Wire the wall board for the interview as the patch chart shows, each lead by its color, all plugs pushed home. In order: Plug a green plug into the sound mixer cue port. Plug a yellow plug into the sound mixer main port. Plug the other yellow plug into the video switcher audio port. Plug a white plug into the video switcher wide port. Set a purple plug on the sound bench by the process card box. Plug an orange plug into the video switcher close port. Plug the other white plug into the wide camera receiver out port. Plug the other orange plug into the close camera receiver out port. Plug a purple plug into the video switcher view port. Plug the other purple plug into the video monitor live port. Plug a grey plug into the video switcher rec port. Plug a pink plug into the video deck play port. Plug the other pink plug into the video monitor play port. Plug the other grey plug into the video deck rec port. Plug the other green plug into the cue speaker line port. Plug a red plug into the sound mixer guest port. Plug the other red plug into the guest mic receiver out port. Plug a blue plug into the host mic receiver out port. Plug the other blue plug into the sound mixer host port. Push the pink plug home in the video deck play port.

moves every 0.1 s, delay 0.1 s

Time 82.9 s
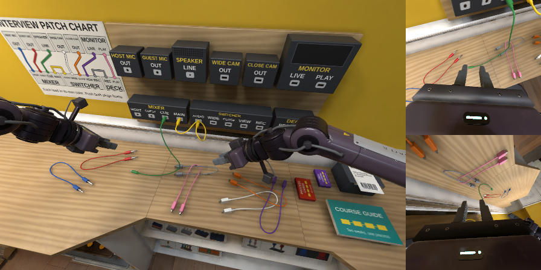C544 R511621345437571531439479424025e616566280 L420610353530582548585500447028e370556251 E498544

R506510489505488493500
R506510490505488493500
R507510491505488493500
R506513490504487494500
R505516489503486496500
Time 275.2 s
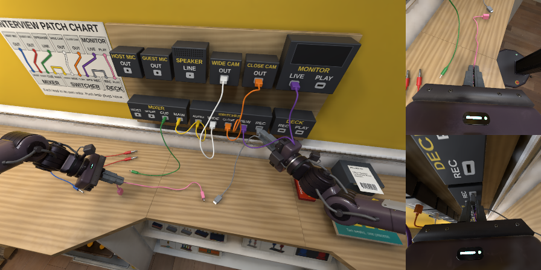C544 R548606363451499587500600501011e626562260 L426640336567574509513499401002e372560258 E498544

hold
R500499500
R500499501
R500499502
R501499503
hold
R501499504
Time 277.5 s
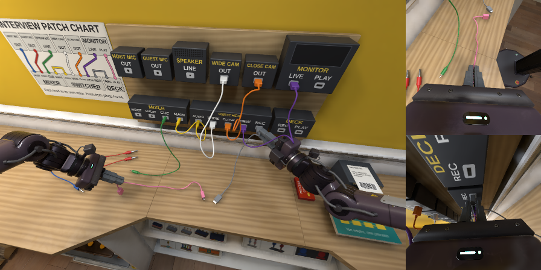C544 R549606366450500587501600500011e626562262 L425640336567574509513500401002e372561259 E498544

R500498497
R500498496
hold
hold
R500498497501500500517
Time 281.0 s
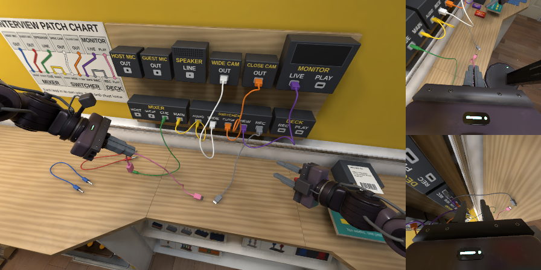C544 R558619335448540576484582446032e629552227 L450593331570571510513500401002e370553255 E498544

R501509483487500504500 L512481496
R500509484487500504503 L512482496500500499500
R497509486487500504495 L512483497
R493508488488500503500 L512483496
R487508491489500503500 L513485496
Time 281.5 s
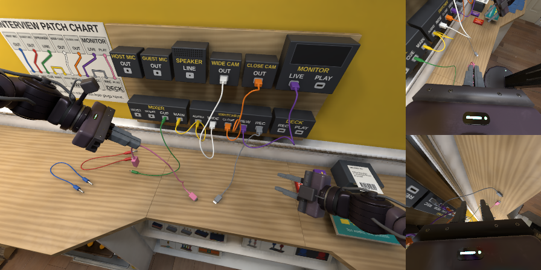C544 R557624326445553564478565427030e628550224 L457584330571570510514500401002e371551257 E498544

R482508493490500503500 L514486496500500499500
R480508494490500503500 L514486496
R480508494490500503500 L513486496
R480508493490500503500 L513487496
R480509492491500503500 L513487495501501499500
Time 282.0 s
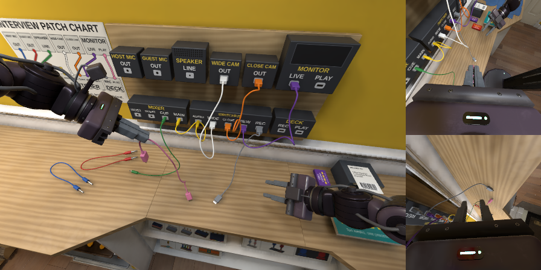C544 R547629323442562553474548416030e629552231 L464576328572569510514500401002e372549261 E498544

R481509492491500503500 L513486495
R481509492490500503500 L513485495500500499500e504493507
R481508492490500503500 L514485496
R481508492490500502500 L514486496
R481508493490500502500 L513486496
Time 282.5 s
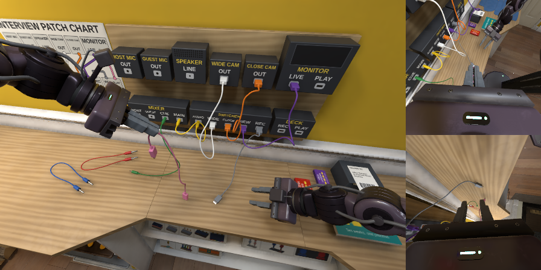C544 R537635319438567541472530409030e630555242 L472569327572568510513500401002e374547265 E498544

R480507493491500503500 L513486496500500499500
R480507492491500503500 L514486496
R480508492490500503500 L514485496
R481508493490500503500 L513485497501500499500
R481507493491500503500 L512486497
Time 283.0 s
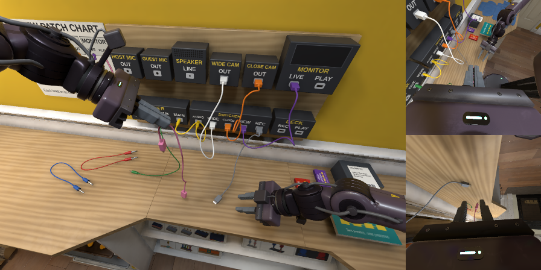C544 R526639315435570528471511405030e628559254 L480561325573568510513500401002e377544270 E498544

R484505493493500502500 L510489497
R489504495495501501500 L507493497
R495502497497501501500 L503496497
Re498498506 L501498498
Le500498500
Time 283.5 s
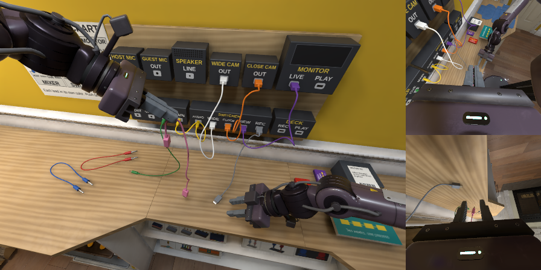C544 R520642313433571521470499405030e625562261 L484557324573567510513501401002e379542273 E498544

hold
hold
hold
hold
hold
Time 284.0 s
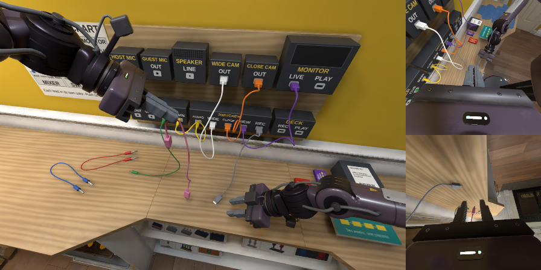C544 R520642313432571521470500405030e625561262 L484557324573567510513500401002e379542272 E498544

hold
hold
hold
hold
hold
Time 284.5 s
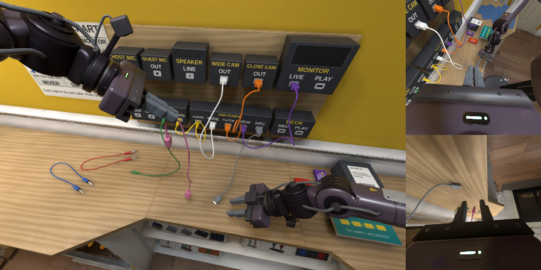C544 R520642313432571521470500405030e625561262 L484557324574567510513500401002e379542272 E498544

hold
hold
hold
hold
hold
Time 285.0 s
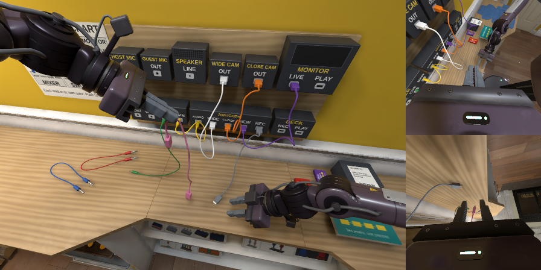C544 R520642313432571521470500405030e625561262 L484557324574567510513500401002e379542272 E498544

hold
hold
R495499501499501500500
R489500502498502501500
R483501505496504502500
R479501507495505503500
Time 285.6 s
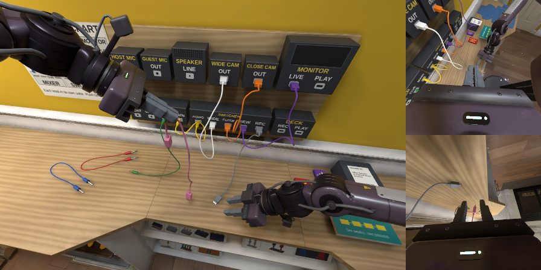C544 R517642314432571521468497405030e624561265 L484557324573567510513500401002e379542273 E498544

R477500507495506504500
R476499507495506504500
R477500506494506503500
R477500506494506503500
R477499506495506503500
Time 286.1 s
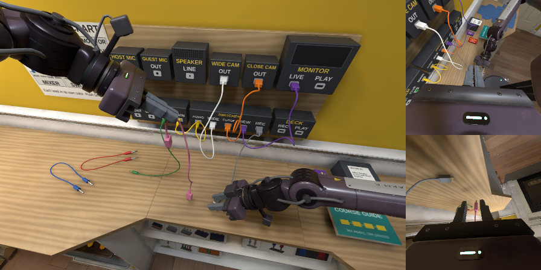C544 R504643318430568521458484411030e618566276 L484557324573567510513500401002e379542272 E498544

R477499507495506503500
R478500507495505503500
R478500509497504503500
R478502510498503502500
R480504509
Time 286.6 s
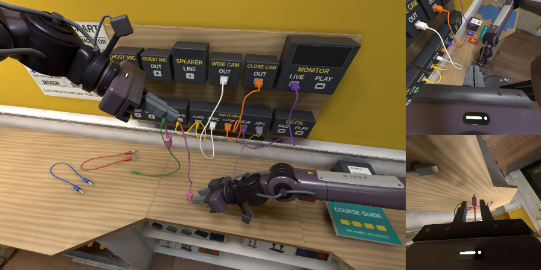C544 R491643323428566522451474417030e610571286 L484557324573567510513500401002e380542272 E498544

R485504507
R490502504
R496500501
hold
R501500499
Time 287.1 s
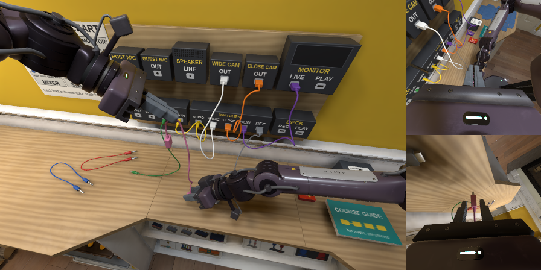C544 R485644326428566522450474417030e604574291 L484557324574567510513500401002e380542272 E498544

hold
hold
hold
R500499499500500500470
hold
hold
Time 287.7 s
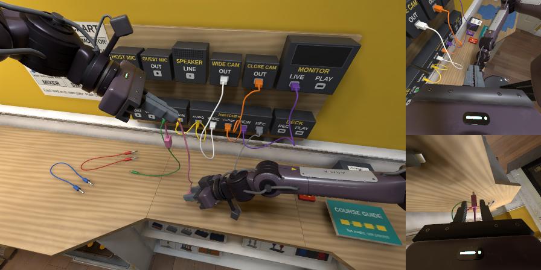C544 R485645326428566522450474417030e604574291 L484557324574567510513500401002e380542272 E498544

hold
hold
hold
hold
hold
R507498499502500499500 L502501498
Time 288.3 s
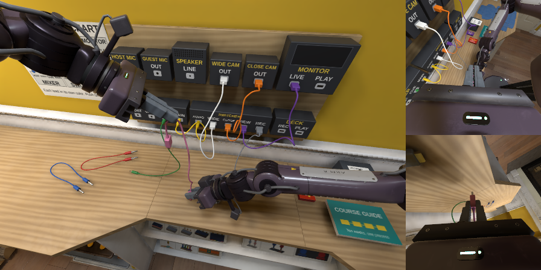C544 R485645326428566522450474417011e604574291 L484557324574567510513500401002e380542272 E498544

R514497498505499498500e509493495 L504504498
R521496497508498497500 L507506497
R525495497510498497500 L509506497500501500500
R527494496510499497500 L510506497
R528495495510499496500 L510508497500501500500
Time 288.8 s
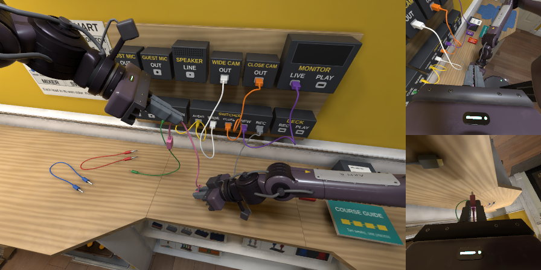C544 R493642325431566528451485414011e610570286 L486559324574567510513500401002e380542273 E498544

R528495495511498496500 L510508497
R528495495511498496500 L510507497
R528495496511498496500 L509507497500501500500
R528495496510499496500 L508507496
R528494497510499497500 L509507497
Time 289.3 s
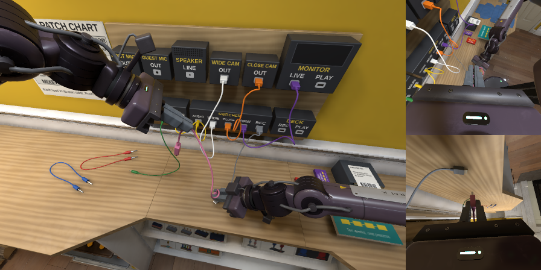C544 R509639324434565539454507412011e621566271 L492563323574567508511500401002e382543277 E498544

R527493497511498497500 L509507497500501500500
R526492498511498496500 L509508497
R524491499512498496500 L508510498e503500504
R523491501513498496500 L508511498
R522491503513498495500 L509510498500501500500
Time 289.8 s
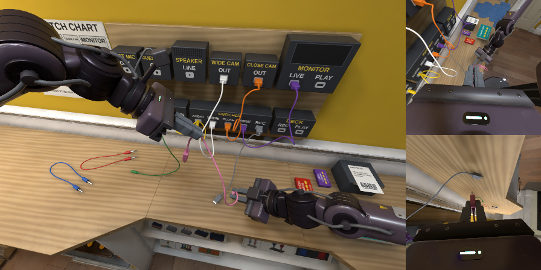C544 R524636323437560550458528414011e627561255 L497569322574567507510500400002e384544279 E498544

R522491504513498495500 L509511498500501500500
R522491503513498495500 L510511499
R522490502513498495500 L510511498500501500500
R523490503514498496500 L509510497
R523491503514498496500 L509511497
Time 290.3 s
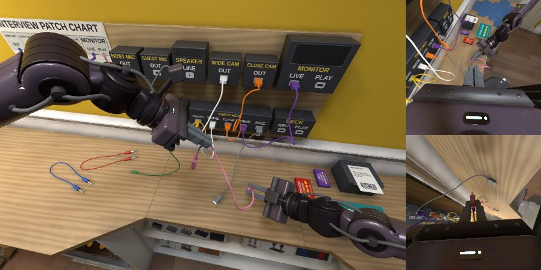C544 R536631325440552561465552422011e629556242 L502575322574567506508500400002e386546283 E498544

R522491503513498495500 L509511498500501500500
R522490503513498495500 L509510498
R522490504513498495500e500497486 L508510498
R522490504514498496500 L508510497
R521489504514498496500 L509510497501501499500
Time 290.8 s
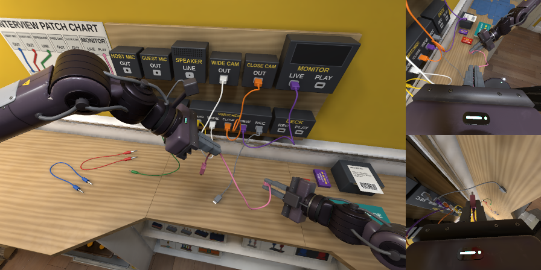C544 R549626327442540571474573437011e629552233 L508581321574567505507500400002e389549286 E498544

R521490503513498495500 L509510498
R520489503513498495500 L509510498500501500500
R519489505513498496500 L508511498
R518489508513498496500 L507511498500501500500
R516488511512498496500 L506511498
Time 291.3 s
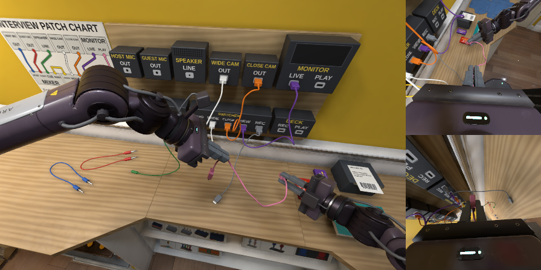C544 R561620330441526577483589457011e629550228 L513587321574567504505500400002e393552290 E498544

R514487514511499496500 L506510499
R514487516511499496500 L505510499500501500500
R514488516512498496500 L505510498
R513488516512498496500 L506511498500501500500
R513487516512499496500 L506511499
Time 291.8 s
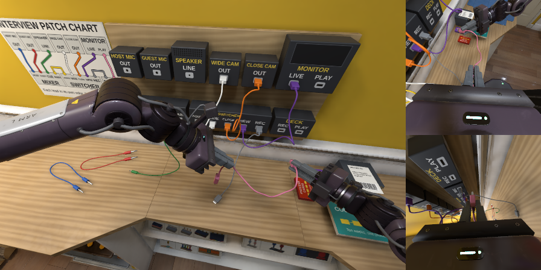C544 R570614338440513579491597477011e629551231 L517593321574567502503500400002e395554292 E498544

R513487516511499496500 L505510499e505502504
R514487517511498496500 L504510499500501500500
R513488518509499497500 L504509499
R511491519506500498500 L503508499
R508493517503500499500 L501505498
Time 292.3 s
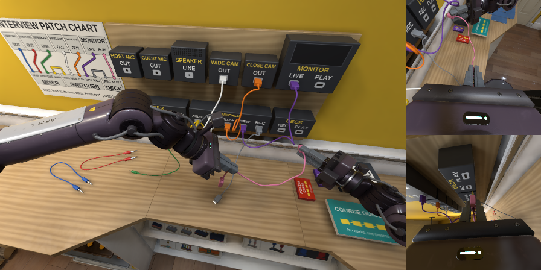C544 R578608348438501579499600497011e629554238 L520599321574567501502499400002e398556294 E498544

R505494513501500499500 L500502498
R502496506
hold
hold
hold
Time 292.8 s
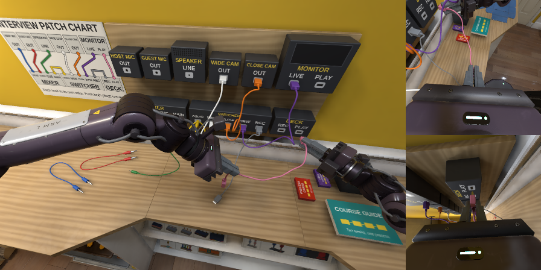C544 R580606354438500578500600500011e629555241 L521601320574567501502499400002e398557294 E498544

hold
L499500499
R498499499
L498500499
hold
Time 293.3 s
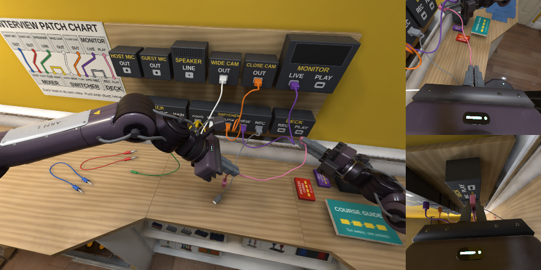C544 R580606354438500579500600500011e629555241 L521601320574567501502500400002e398557294 E498544

hold
hold
R498499501
R497499503
R497498504
